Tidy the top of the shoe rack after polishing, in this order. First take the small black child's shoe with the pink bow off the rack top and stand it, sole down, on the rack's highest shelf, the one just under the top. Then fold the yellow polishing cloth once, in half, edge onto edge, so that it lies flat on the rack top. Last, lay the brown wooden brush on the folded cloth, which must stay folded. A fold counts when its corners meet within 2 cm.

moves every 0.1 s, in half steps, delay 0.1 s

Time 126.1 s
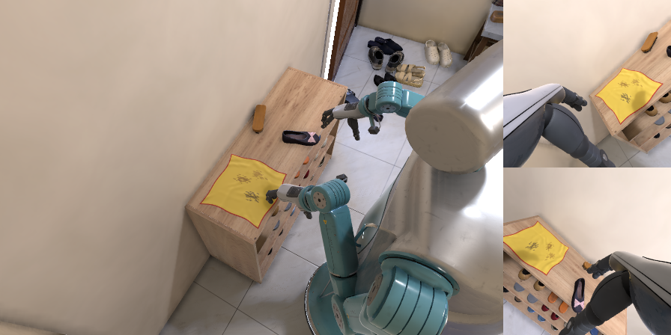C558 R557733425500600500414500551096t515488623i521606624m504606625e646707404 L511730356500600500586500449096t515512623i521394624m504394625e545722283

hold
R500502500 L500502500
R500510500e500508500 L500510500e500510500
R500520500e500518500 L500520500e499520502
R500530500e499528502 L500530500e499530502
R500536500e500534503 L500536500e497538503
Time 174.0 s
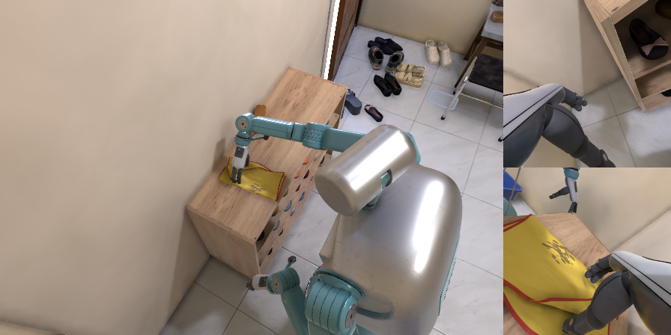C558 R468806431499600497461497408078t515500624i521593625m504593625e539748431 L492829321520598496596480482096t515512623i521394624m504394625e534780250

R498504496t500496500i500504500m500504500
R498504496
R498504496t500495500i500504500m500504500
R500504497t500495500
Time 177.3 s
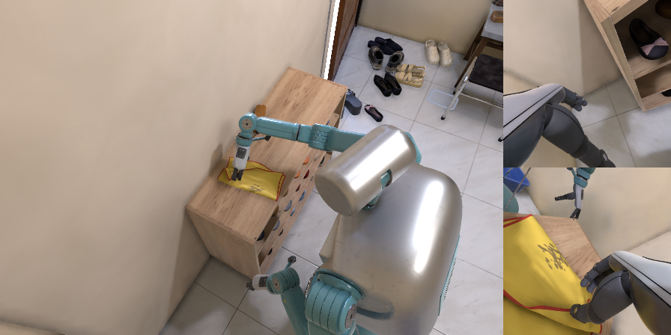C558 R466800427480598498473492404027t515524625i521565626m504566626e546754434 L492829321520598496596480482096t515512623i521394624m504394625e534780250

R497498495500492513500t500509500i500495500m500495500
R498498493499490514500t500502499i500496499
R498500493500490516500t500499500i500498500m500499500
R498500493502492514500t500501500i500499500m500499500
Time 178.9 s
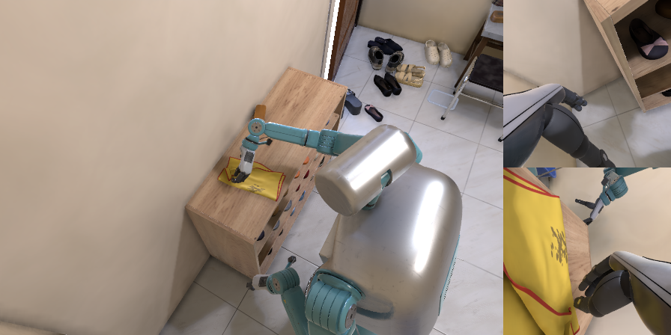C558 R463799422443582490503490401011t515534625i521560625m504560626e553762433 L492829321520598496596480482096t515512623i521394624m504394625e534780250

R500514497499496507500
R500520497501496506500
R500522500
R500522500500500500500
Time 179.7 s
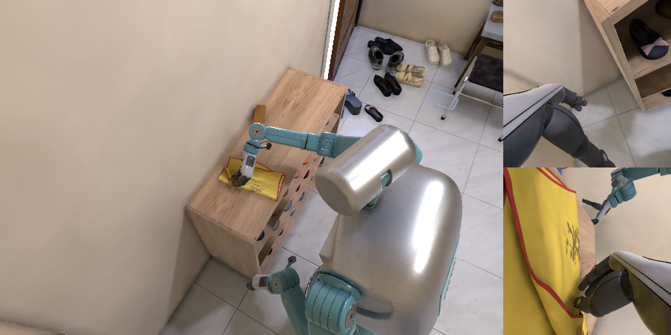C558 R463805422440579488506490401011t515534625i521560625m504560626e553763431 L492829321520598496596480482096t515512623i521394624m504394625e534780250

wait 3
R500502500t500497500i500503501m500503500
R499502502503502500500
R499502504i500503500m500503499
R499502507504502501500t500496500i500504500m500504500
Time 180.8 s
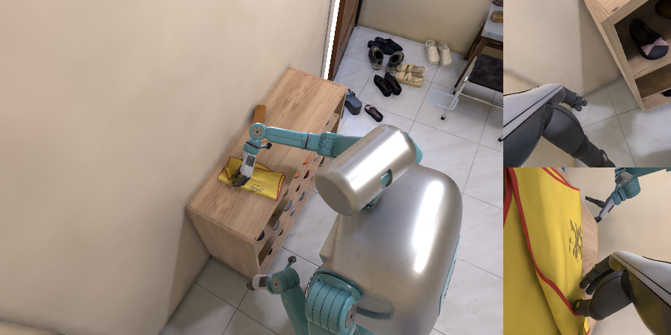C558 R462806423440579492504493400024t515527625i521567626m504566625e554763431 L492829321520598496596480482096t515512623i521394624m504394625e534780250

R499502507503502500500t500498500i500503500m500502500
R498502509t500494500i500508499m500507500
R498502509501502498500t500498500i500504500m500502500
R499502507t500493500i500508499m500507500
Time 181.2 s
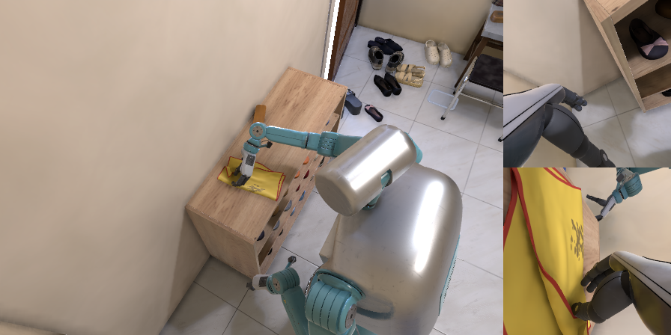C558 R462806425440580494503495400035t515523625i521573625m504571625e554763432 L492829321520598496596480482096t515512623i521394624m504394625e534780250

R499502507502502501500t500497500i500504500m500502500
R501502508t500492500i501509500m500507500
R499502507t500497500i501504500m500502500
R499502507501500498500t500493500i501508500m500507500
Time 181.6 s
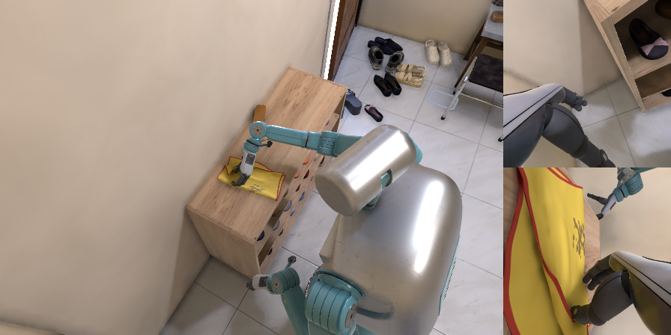C558 R462806427439579495502495400047t515517625i521580625m504577625e554762432 L492829321520598496596480482096t515512623i521394624m504394625e534780250

R499502507t500497500i501504500m500503500
R499502507503500500500t500493500i501508500m500508500
R499502507t500497500i501503500m500503500
R499502507t500493500i500508500m500507500
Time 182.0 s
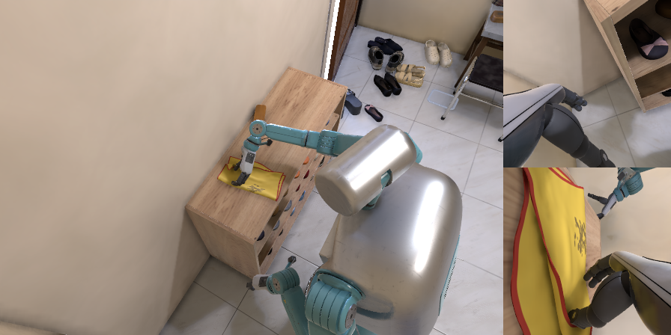C558 R462806428440580496502496400058t515511625i521586625m504583626e553762433 L492829321520598496596480482096t515512623i521394624m504394625e534780250

R499502507t500497500i500504500m500502500
R499502507t501493500i500508500m500507500
R499502507502502501500t501496500i501504500m500503500
R499502507t501492500i501507500m500507500
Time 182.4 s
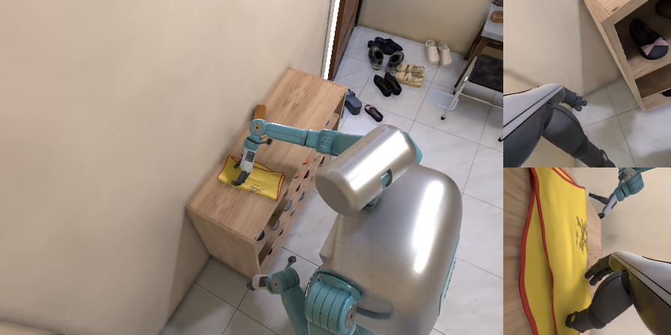C558 R462806430440580496502496400070t515506625i521593625m504588626e553761433 L492829321520598496596480482096t515512623i521394624m504394625e534780250

R499502507i501504500m500504500
R499502507501500498500t500490499i501507500m500507500
R499502507t500491499
R499502507t501489498i501506499m500506499
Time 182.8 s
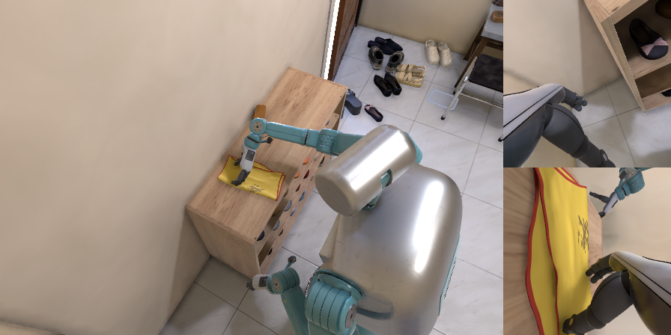C558 R462806432440580497501497400084t515498625i521600625m504595626e553760433 L492829321520598496596480482096t515512623i521394624m504394625e534780250

R499502507t501491499i501505499m500504500
R499502507t501491498i501506499m500505500
R499502507m500504500
R499502507t501494498i501504498m500505500
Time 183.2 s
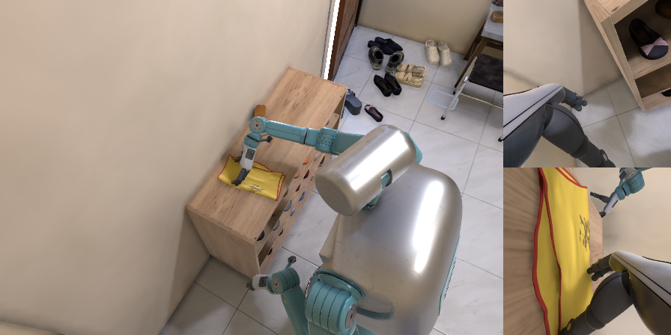C558 R462806433440580497501497400096t515487623i521606624m504601625e552760434 L492829321520598496596480482096t515512623i521394624m504394625e534780250

Rt501497498
R499502504t500502501i500502499
Rt499504502
Rt501504502i501501499
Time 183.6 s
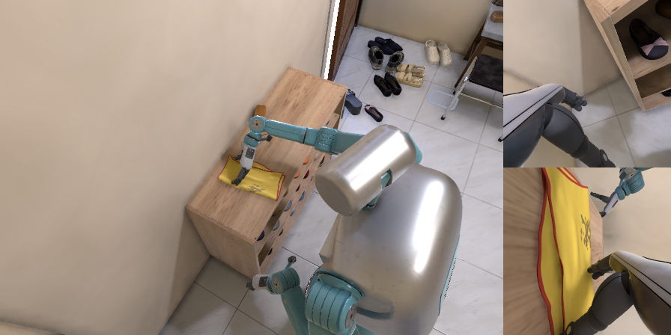C558 R462806434440580497501497400096t516484621i521607624m504605625e552759434 L492829321520598496596480482096t515512623i521394624m504394625e534780250

Rt500503501
Ri501501500
Rt500502501
R500502500i501501500
hold
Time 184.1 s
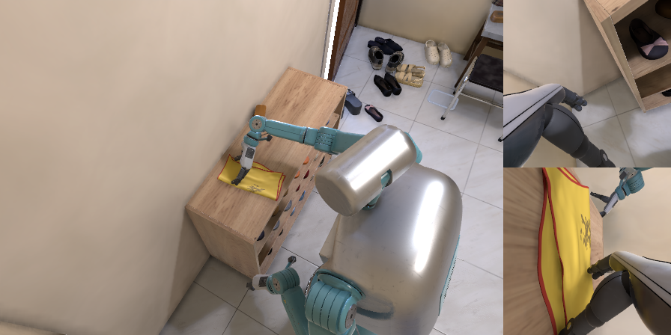C558 R462806434440580497501497400096t515488623i521607624m504605625e551759434 L492829321520598496596480482096t515512623i521394624m504394625e534780250

R500500500i501499500
R500498503497498500500
R500496510t500501500
R499494514497496500500i500499501
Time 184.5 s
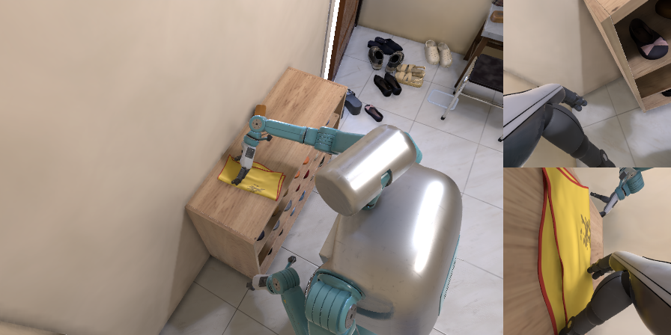C558 R462806435440580496502496400096t515489624i522606624m504605625e551758434 L492829321520598496596480482096t515512623i521394624m504394625e534780250

R499494520497496500500
R501496518497498500500t500499500
R499496514
R500498510t500499500
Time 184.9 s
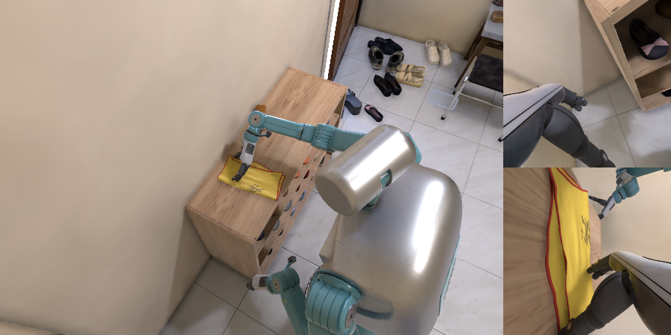C558 R462805438440580493503494400096t515489623i522605624m504605625e548755435 L492829321520598496596480482096t515512623i521394624m504394625e534780250

hold
hold
hold
R501494506500504500500
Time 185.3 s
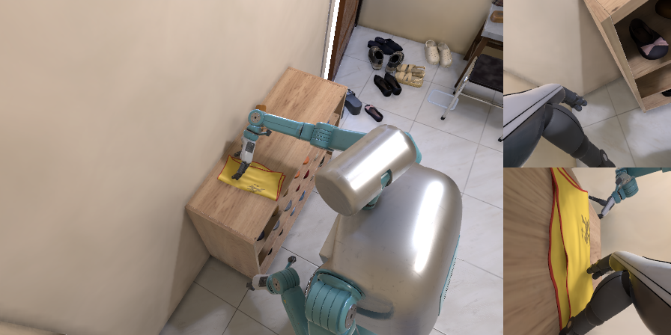C558 R462805439440579493503494400096t515489623i522605624m504605625e548754435 L492829321520598496596480482096t515512623i521394624m504394625e534780250

R501486511500510500500
R504478521499518502500
R506470531499524502500t500502501i499494501m500498500
R512466540499532502500t500508501i499488501m500492500
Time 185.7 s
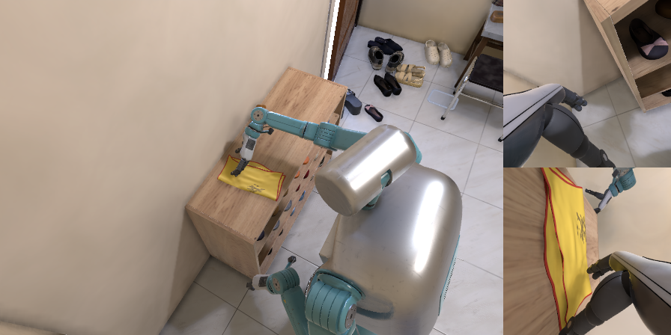C558 R463800444439579500492494401096t515489623i521604625m504605625e553757437 L492829321520598496596480482096t515512623i521394624m504394625e534780250

R515464545500536503500t500511501i500486501m500488500
R519468546499538504500t500513500i500489500m500488500
R521472548499538504500t500511500i500489500m500488500
R523476544499538504500t500511500i500496500m500489500
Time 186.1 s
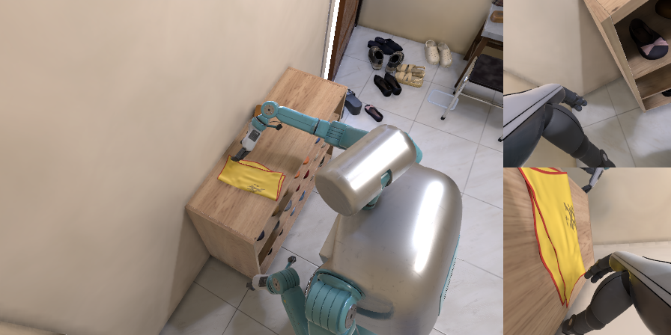C558 R466794453440578515468493405075t515501624i521590626m504593625e562760440 L492829321520598496596480482096t515512623i521394624m504394625e534780250

R522478540499538504500t500506500i500496500m500495500
R523480539500538503500t500501500i500501500m500499500
R523482539500538503500t500504500i500497500m500500499
R523484539501538506500t500501500i500499500m500498500
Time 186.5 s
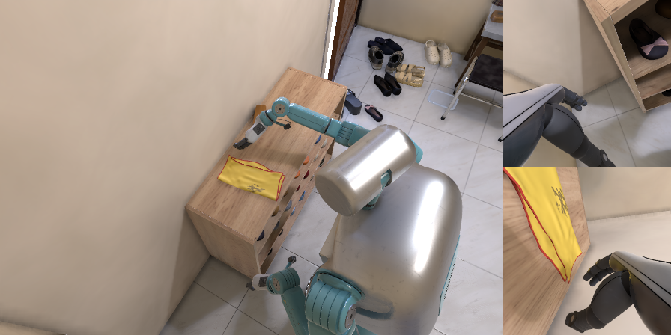C558 R472789463445577533440492420062t515508624i521585626m504586625e575764442 L492829321520598496596480482096t515512623i521394624m504394625e534780250

R524484537501538506500t500503500m500499500
R526486538501538506500t500508500i500495500m500496500
R526488538501538506500t500501500i500499500m500499500
R526492538501540506500t500506500i500496500m500497500
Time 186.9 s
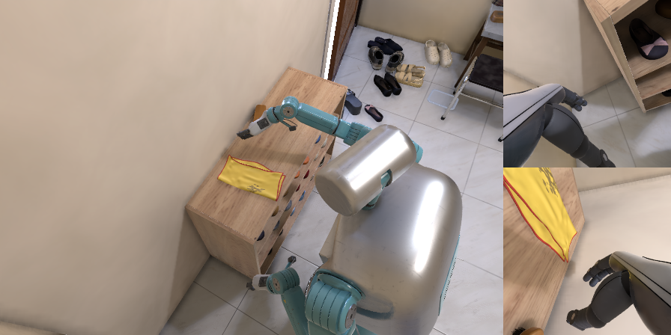C558 R477786472454575548421489440053t515514625i521581626m504583625e582766442 L492829321520598496596480482096t515512623i521394624m504394625e534780250

R526494538501540506500t500497500i500502500m500501500
R524498540501538506500t500497500
R522502540499538507500m500501500
R519508543499538507500
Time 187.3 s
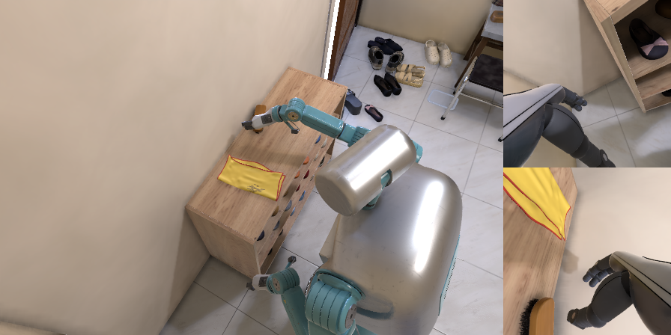C558 R483785481466573559408485465056t515512625i521583626m504583625e585770438 L492829321520598496596480482096t515512623i521394624m504394625e534780250

R516518547501536506500
R511526544501534506500
R504530539501528506500
R502528530500520503500
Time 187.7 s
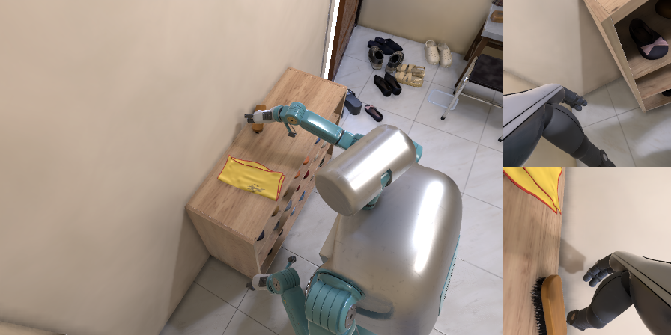C558 R486789490477572565403481486057t515511625i521583626m504583625e583773434 L492829321520598496596480482096t515512623i521394624m504394625e534780250

R501522521502512501500
R500512510502506501500
hold
hold
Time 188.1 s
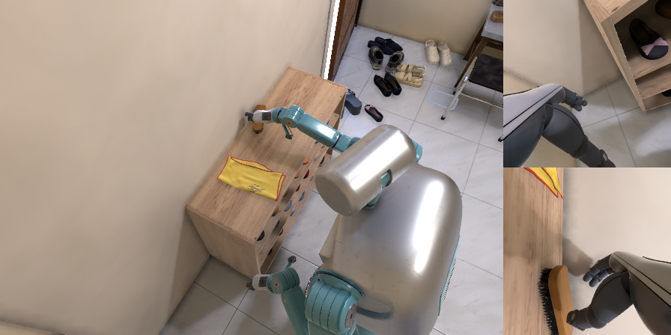C558 R486793494481572567402480494057t515511625i521583626m504583625e580775431 L492829321520598496596480482096t515512623i521394624m504394625e534780250

hold
R499506502500502497500
R497514503
R496524505500502497500
R497530507501504496500i500499500m500499500
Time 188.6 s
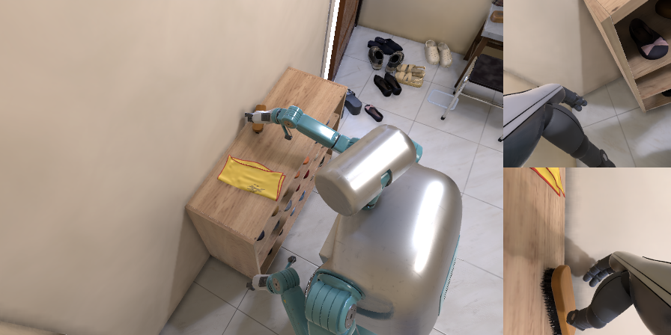C558 R486795494483572567402481495057t515511625i521583626m504583625e579775430 L492829321520598496596480482096t515512623i521394624m504394625e534780250

R497532507501504496500
R496530505500504497500
R497520503
R499512502
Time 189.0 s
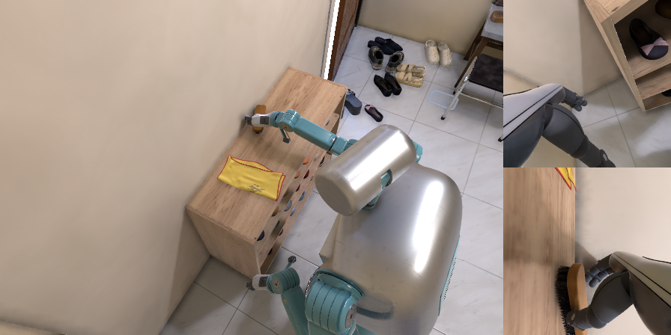C558 R485802496487572568401484498056t515511625i521582626m504582625e577775429 L492829321520598496596480482096t515512623i521394624m504394625e534780250

hold
hold
hold
Rt500505500i500496500m500495500
hold
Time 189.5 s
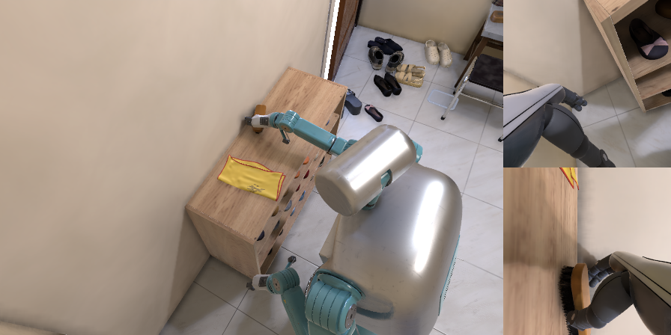C558 R485802496487572568401484498055t515511625i521582626m504581625e577775429 L492829321520598496596480482096t515512623i521394624m504394625e534780250

Ri500495500m500495500
Rt500504500i500495500m500495500
Rt500504500i500494500m500495500
Rt500500499i500499500m501500500
Rt500509499i500495499m500499499
Rt501517497i500491498m500497499
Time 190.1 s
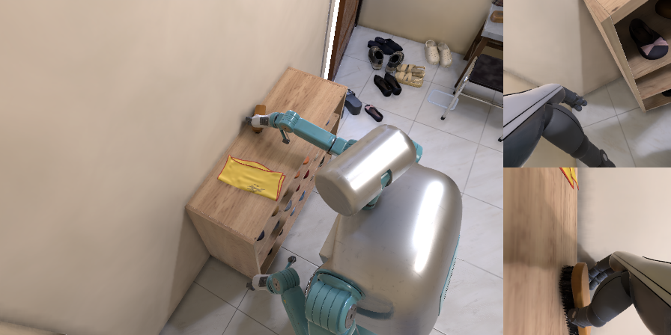C558 R485802496487572568401484498047t515514624i521576626m504576625e577775429 L492829321520598496596480482096t515512623i521394624m504394625e534780250

Rt501523496i500487497m500494498
Rt502521496
R500498500t502522496i499485497m500492498
R500494500
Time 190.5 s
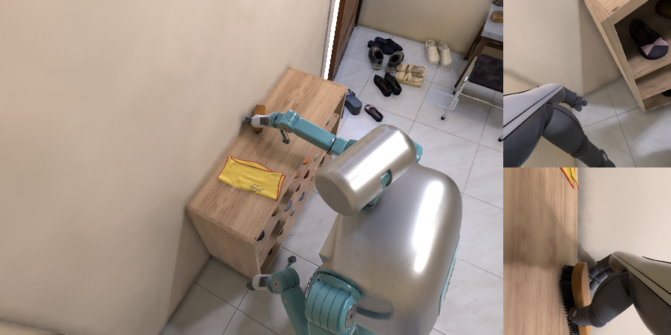C558 R485802496487572568401484498044t515517624i521575625m504576625e577775429 L492829321520598496596480482096t515512623i521394624m504394625e534780250

R500488500m500492499
R500480500
R500474500
R500472500
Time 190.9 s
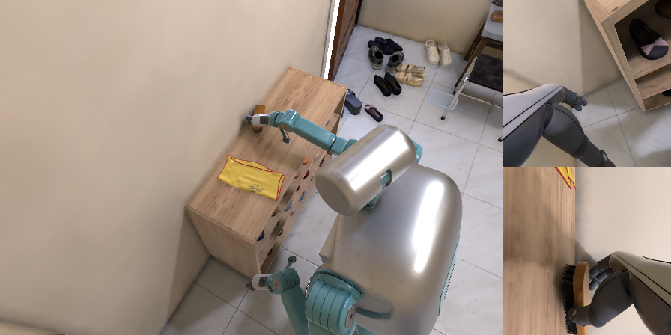C558 R485800496487572568401484498043t516517624i521575625m504575625e577775429 L492829321520598496596480482096t515512623i521394624m504394625e534780250

R500478500m501496499
R500484500
R500490500
hold
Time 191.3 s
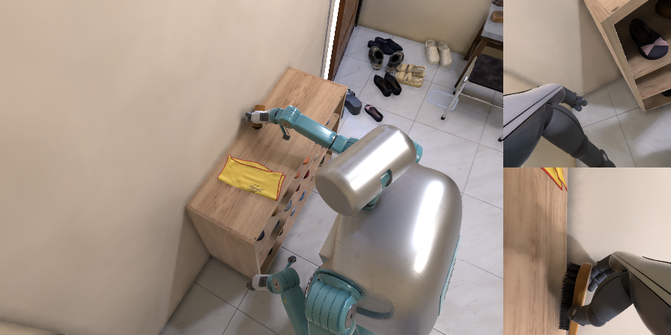C558 R486795496487572568401484498041t517517624i521575625m504572625e577774430 L492829321520598496596480482096t515512623i521394624m504394625e534780250

hold
hold
R501502496t499522495m500498499
R505504491
R511508486
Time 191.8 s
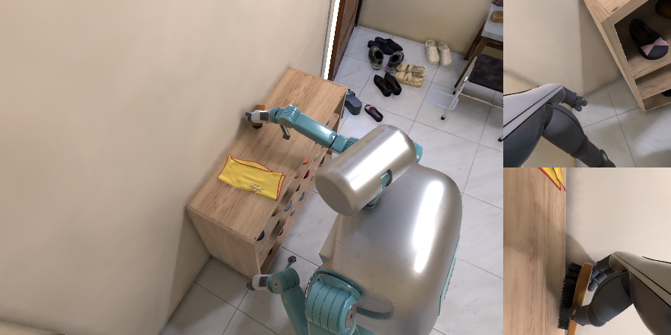C558 R486795495487572568401484498041t516518624i521576625m504572625e577775430 L492829321520598496596480482096t515512623i521394624m504394625e534780250

R517514483
R518518478t503520496m500496499
R516520480
R513520484
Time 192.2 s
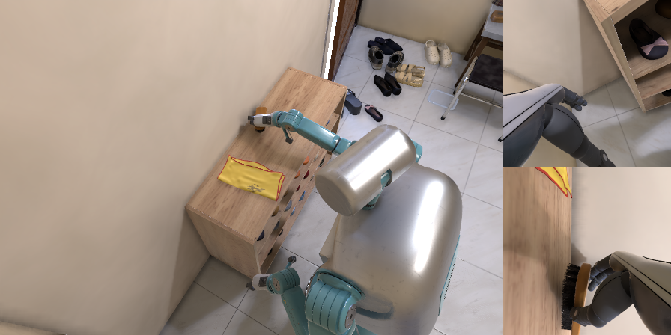C558 R489798491486572568401484498041t514518624i521576625m504573624e582777427 L492829321520598496596480482096t515512623i521394624m504394625e534780250

R509520489
R505516494
R503512497t503516498i500488498m500497500
Rt501505500i500496500m500499500
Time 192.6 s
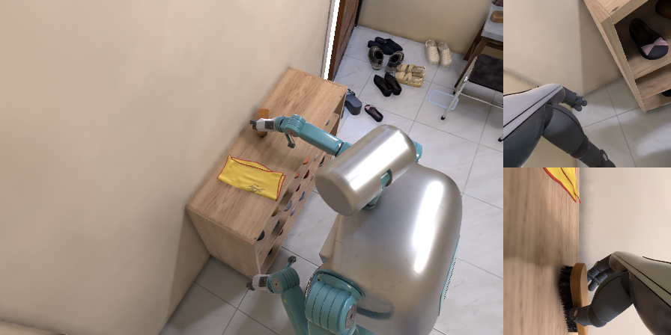C558 R490802489486572568401484498041t514518624i521576625m504573624e583779425 L492829321520598496596480482096t515512623i521394624m504394625e534780250

R501506498498500499500t500499500i500501500m500501500
Rt500499500i500501500
Rt500498500i500502500m500502500
R500504500t500498500i500502500m500503501
Rt501494500i500505500m501508501
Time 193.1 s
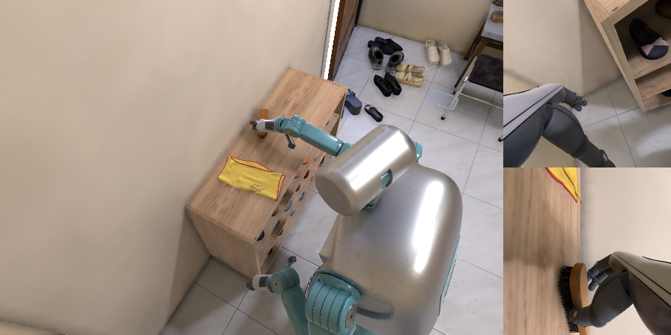C558 R491802489486572568401484498046t514516624i521579626m503574624e583779425 L492829321520598496596480482096t515512623i521394624m504394625e534780250

Rt501491500i500510499m501514501
Ri499510499m501515500
Rt501495500m501512500
Ri500501500m500502500
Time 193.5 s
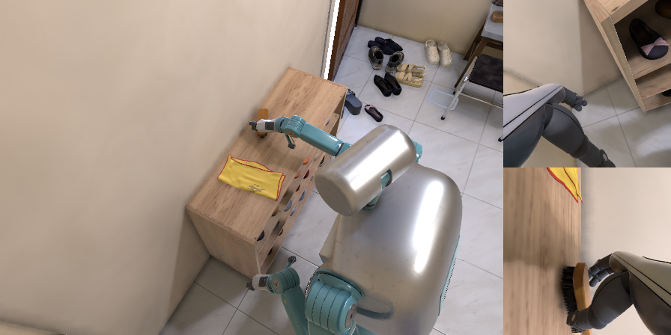C558 R491802489487572568401484498063t514508625i521587625m504586625e583779425 L492829321520598496596480482096t515512623i521394624m504394625e534780250

Ri500498501m500497501
hold
Ri500498500m500498500
hold
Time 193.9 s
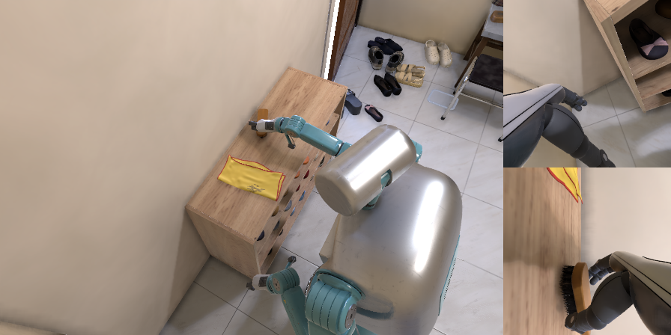C558 R491802489487572568401484498066t515506624i521587625m504587625e583779425 L492829321520598496596480482096t515512623i521394624m504394625e534780250

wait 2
R500500503496500499500
R499500504491500498500
R498498509485502496500
R498498512479502494500
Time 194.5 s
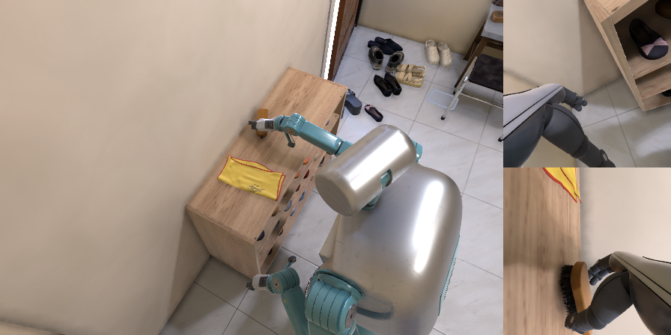C558 R490802490488577563401485499066t515506624i521587625m504587625e582777427 L492829321520598496596480482096t515512623i521394624m504394625e534780250

R497498516472502493500
R496498517468502492500e467474528
R496496517468504492500
R496496515468504492500
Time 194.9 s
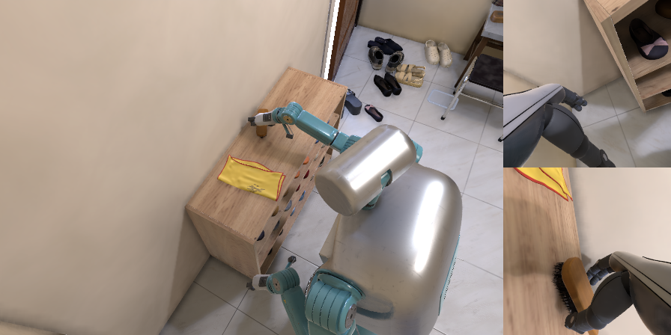C558 R490802492494589545400491504066t515506624i521587625m504587625e576772433 L492829321520598496596480482096t515512623i521394624m504394625e534780250

R497496516471502492500
R497498513475502493500
R498498509483502496500
R498498506488500498500
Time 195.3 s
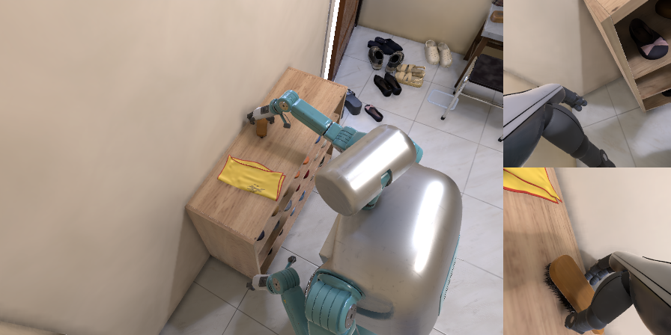C558 R490802494499596528400497506066t515506624i521587625m504587625e569766438 L492829321520598496596480482096t515512623i521394624m504394625e534780250

R499500504494500498500
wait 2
Rt500502500i500497500m500497500
Rt500505500i500494500m500495500
Rm500495500
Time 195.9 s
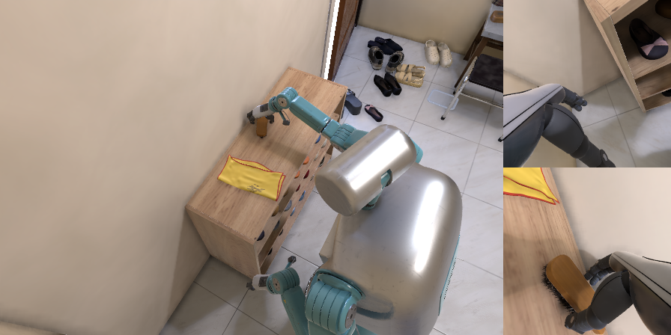C558 R489802495499597526400498506064t515507624i521586625m504586625e568765439 L492829321520598496596480482096t515512623i521394624m504394625e534780250

Rt500504500i500495500m500495500
Rt500504500i500495500m500495500
Rt500504500i500495500m500495500
Rt500504500i500495500m500495500
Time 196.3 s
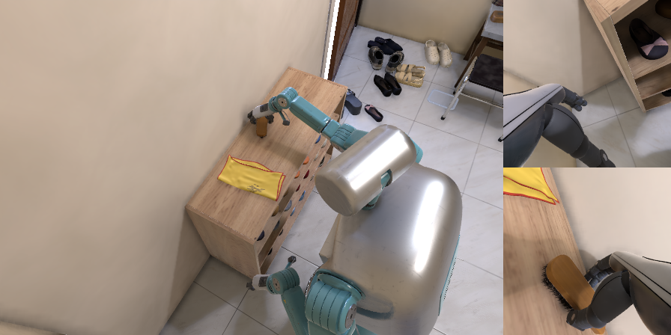C558 R489802495499597526400498506054t515511624i521580625m504581625e568765439 L492829321520598496596480482096t515512623i521394624m504394625e534780250

Rt500504500i500495500m500495500
Rt500504500i500495500m500495500
Rt500499500i500501500m500495500
Rt500504500i500498500m500499500
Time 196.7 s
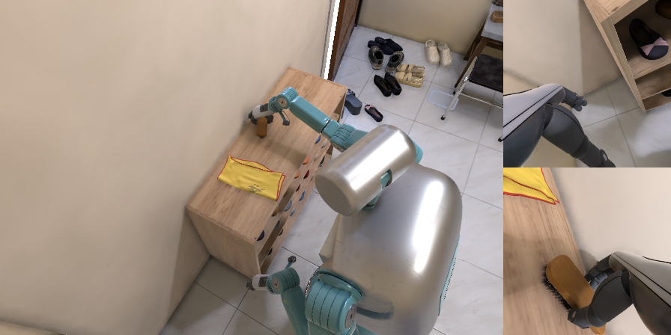C558 R489802495499597526400498506046t515514625i521575625m504574626e568765439 L492829321520598496596480482096t515512623i521394624m504394625e534780250

Rt501513498i500493499m500498499
Rt501522496i500487497m500495498
Rt501522496i500487497m500494498
R500498500t501522496i499485497m500491498
R500496500
R500490500
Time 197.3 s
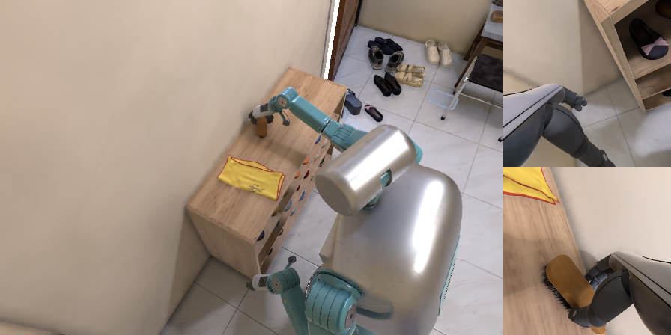C558 R490802495499597526400498506043t515516624i521574625m504574625e568765439 L492829321520598496596480482096t515512623i521394624m504394625e534780250

R500482500i500486497
R500476500
R500474500
R500474500
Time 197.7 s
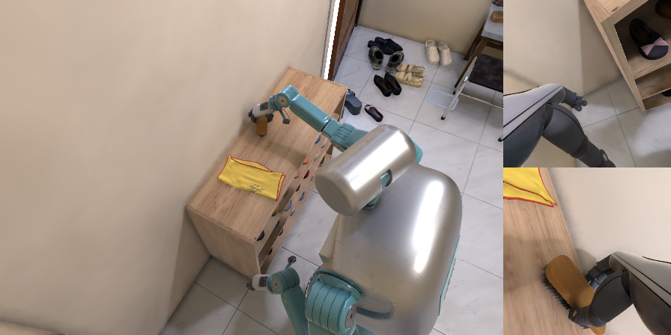C558 R490799495499597526400498506043t515516624i521573625m504574625e568764439 L492829321520598496596480482096t515512623i521394624m504394625e534780250

R500480500
R500486500
hold
hold
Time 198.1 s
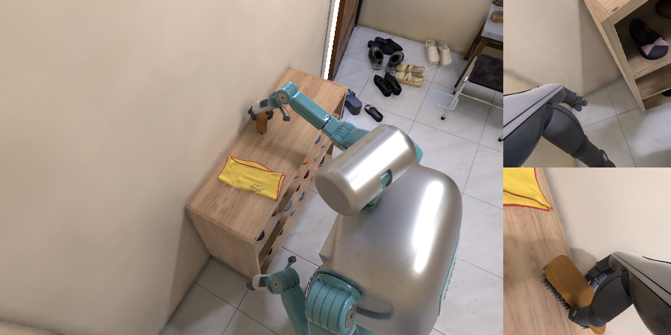C558 R490795495499597526400498506043t515516624i521573625m504574625e568763440 L492829321520598496596480482096t515512623i521394624m504394625e534780250

hold
R499500492500496500500
R497498482500490500500
R493498467500482500500
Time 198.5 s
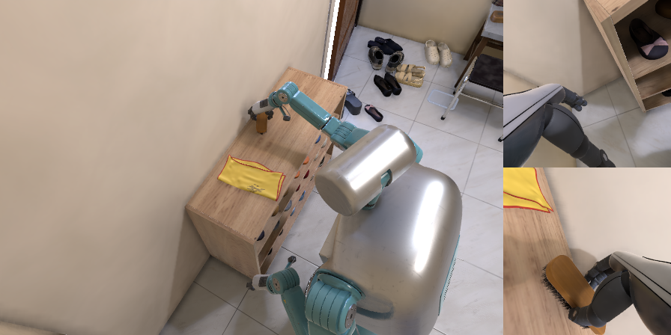C558 R489794493498597526400498503043t515516624i521573625m504574625e569764440 L492829321520598496596480482096t515512623i521394624m504394625e534780250

R492498455500476500500
R491498441500470500500
R490496433500466500500
R487496430499464502500
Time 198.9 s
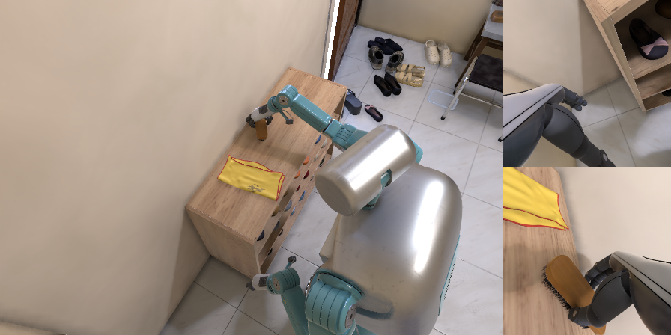C558 R487794481493596526402498482043t515516624i521573625m504574625e571766439 L492829321520598496596480482096t515512623i521394624m504394625e534780250

R487496430497462500500
R487496430500462500500
R488496429500464500500
R488498429498464499500
